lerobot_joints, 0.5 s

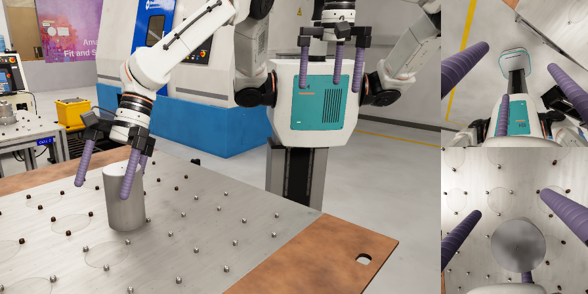R joints 144 1 -38 93 50 -37 -49, 673 -569 89, 44 -24 -87, -3 -97 25, 116. L joints 136 6 78 77 96 118 -152, 504 -101 267, 0 0 -100, 0 -100 0, 116. Torso joints 680. Camera 1267 -376 378, -95 3 -32, 3 100 0
{"right_j1.pos": 144.4, "right_j2.pos": 1.0, "right_j3.pos": -38.2, "right_j4.pos": 92.7, "right_j5.pos": 49.5, "right_j6.pos": -36.8, "right_j7.pos": -49.2, "right_grip.pos": 100, "left_j1.pos": 136.4, "left_j2.pos": 6.1, "left_j3.pos": 77.8, "left_j4.pos": 76.6, "left_j5.pos": 96.4, "left_j6.pos": 117.6, "left_j7.pos": -151.8, "left_grip.pos": 100, "t1.pos": 679.7}

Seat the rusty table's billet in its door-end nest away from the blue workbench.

{"right_j1.pos": 144.7, "right_j2.pos": 1.3, "right_j3.pos": -38.0, "right_j4.pos": 92.9, "right_j5.pos": 49.5, "right_j6.pos": -36.4, "right_j7.pos": -49.6, "right_grip.pos": 69, "left_j1.pos": 136.3, "left_j2.pos": 6.0, "left_j3.pos": 77.7, "left_j4.pos": 76.5, "left_j5.pos": 96.4, "left_j6.pos": 117.6, "left_j7.pos": -151.9, "left_grip.pos": 100, "t1.pos": 679.7}
